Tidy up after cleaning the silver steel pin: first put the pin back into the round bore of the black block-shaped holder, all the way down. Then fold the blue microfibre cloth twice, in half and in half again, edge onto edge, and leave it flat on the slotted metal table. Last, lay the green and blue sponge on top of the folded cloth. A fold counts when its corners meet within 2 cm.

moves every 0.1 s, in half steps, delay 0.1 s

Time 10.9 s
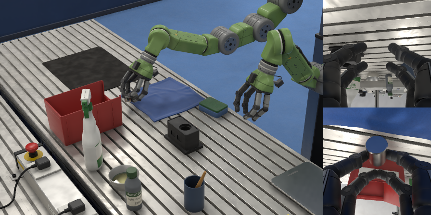C532 R462754676450578463569510428022t518482646i518520645m482505645r482495645e558733737 L560735607461590481544500410033t518525647i518476646m482476646r482524646e629730655

R613500512493512492500
R610502513493512492500
R604506512495512493500
R591512510495510493500
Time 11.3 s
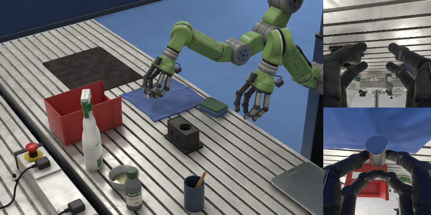C532 R484754679450578463563503422022t518482646i518520645m482505645r482495645e572746740 L560735607461590481544500410033t518525647i518476646m482476646r482524646e629730654

R564518506
R538524504
R521528504
R516528504
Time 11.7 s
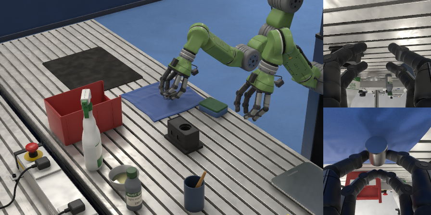C532 R495758680450578463560500420022t518482646i518520645m482505645r482495645e578751742 L560735607461590481544500410033t518525647i518476646m482476646r482524646e629730654

R513518502
hold
R504498502
hold
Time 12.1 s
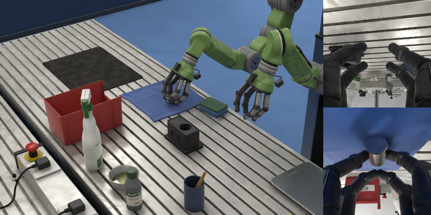C532 R497762680451579463560500420022t518482646i518520645m482505645r482495645e580754743 L560735607461590481544500410033t518525647i518476646m482476646r482524646e629730655

hold
hold
hold
R499498502
hold
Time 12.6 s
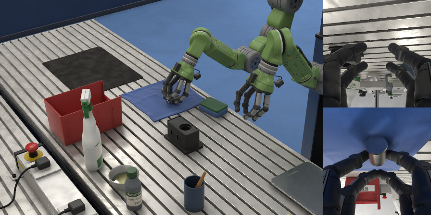C532 R497762680451579463560500420022t518482646i518520645m482505645r482495645e580754743 L560735607461590481544500410033t518525647i518476646m482476646r482524646e629730655

hold
R504498502
hold
R502500501t500512496i500482494m500483492r500517492
Rt500501500i500499500m500499500r500501500
R502498501t500499500i500501500m500501500r500499500
Rt500499500i500501500m500501500r500499500
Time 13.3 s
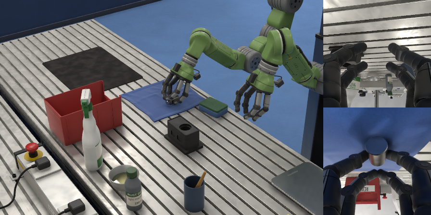C532 R497762680451579463560500420025t518480646i518521646m482506646r482494646e580754743 L560735607461590481544500410033t518525647i518476646m482476646r482524646e629730655

Rt500498499i500501499m500501499r500499499
Rt500498499i500502499m500502499r500498499
Rt500491500i500509500m500513500r500487500
Rt500490501i500510501m500519501r500481501
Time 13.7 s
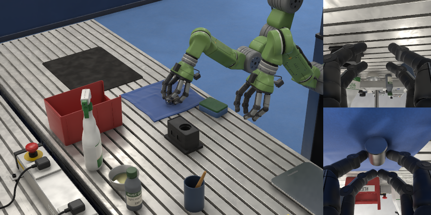C532 R497762680451579463560500420029t518478646i518523645m482508645r482492645e580754743 L560735607461590481544500410033t518525647i518476646m482476646r482524646e629730654

Rt500493501i500507501m500517501r500483501
Rt500499501i500501501m500511501r500489501
Rt500503500i500498500
Ri500497500
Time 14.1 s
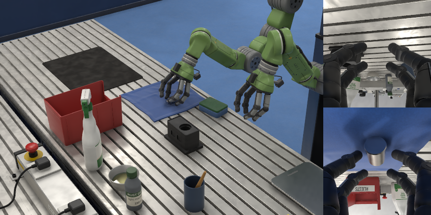C532 R497762680451579463560500420045t518470647i518531646m482526646r482474646e580754743 L560735607461590481544500410033t518525647i518476646m482476646r482524646e629730654

hold
hold
R498498499507500490500
R494500495522500471500
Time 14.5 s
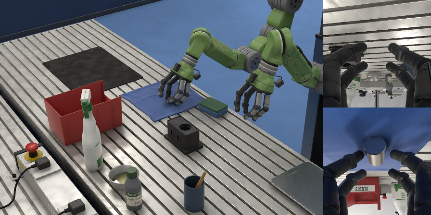C532 R497762680451579463560500420040t518472646i518528646m482527647r482473647e579753742 L560735607461590481544500410033t518525647i518476646m482476646r482524646e629730654

R488500492533500456500
R489502490539500450500
R490500493534500454500
R494498495527500464500
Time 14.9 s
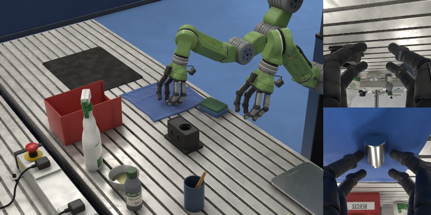C532 R495764679474594480560500420040t518472646i518528646m482527647r482473647e568737734 L560735607461590481544500410033t518525647i518476646m482476646r482524646e629730655

R496500498522500471500
R499500497520500474500
R500498500513500484500
R502496501505500494500e488454489 Le496502498
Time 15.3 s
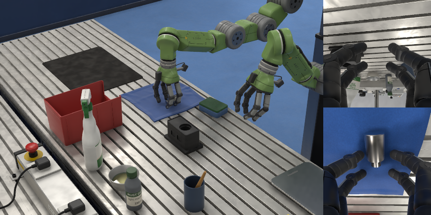C532 R494765678499600499560500420040t518472646i518528646m482527647r482473647e556712725 L560734607461590481544500410033t518525647i518476646m482476646r482524646e629730655

hold
hold
R503500504t500502500i500498500m500499500r500501500
R500498504500498500500t500503499i500496499m500495499r500505499
